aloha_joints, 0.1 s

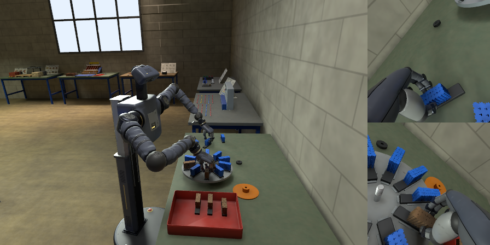R joints 70 38 -90 120 -145 76 -105, 487 -74 908, 0 0 -100, 98 21 0, 21, tips 15 27 125, 24 63 126, 6 63 126, -10 40 66, -21 39 60. L joints 30 102 -75 108 116 -9 -35, 364 493 847, 0 0 -100, -96 28 0, 18, tips 15 -30 124, 24 -63 125, 6 -64 125, -10 -40 65, -21 -39 58. Torso joints 718. Base. Camera 761 -1270 1645, -31 89 -33, 95 32 -3
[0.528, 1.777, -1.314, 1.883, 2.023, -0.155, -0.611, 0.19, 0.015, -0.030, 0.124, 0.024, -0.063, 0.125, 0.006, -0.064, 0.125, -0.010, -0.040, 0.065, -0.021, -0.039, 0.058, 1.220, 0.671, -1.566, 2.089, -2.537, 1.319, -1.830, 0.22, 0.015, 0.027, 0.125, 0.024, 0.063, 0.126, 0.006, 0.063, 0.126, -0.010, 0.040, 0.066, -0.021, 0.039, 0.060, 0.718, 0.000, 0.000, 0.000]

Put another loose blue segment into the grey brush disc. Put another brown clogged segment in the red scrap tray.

[0.528, 1.780, -1.312, 1.885, 2.023, -0.157, -0.610, 0.03, 0.020, -0.066, 0.107, 0.021, -0.045, 0.118, 0.005, -0.047, 0.117, -0.010, -0.040, 0.062, -0.020, -0.039, 0.056, 1.220, 0.671, -1.566, 2.089, -2.537, 1.320, -1.830, 0.03, 0.019, 0.061, 0.111, 0.021, 0.048, 0.119, 0.005, 0.047, 0.118, -0.010, 0.040, 0.063, -0.021, 0.039, 0.057, 0.718, 0.000, 0.000, 0.000]
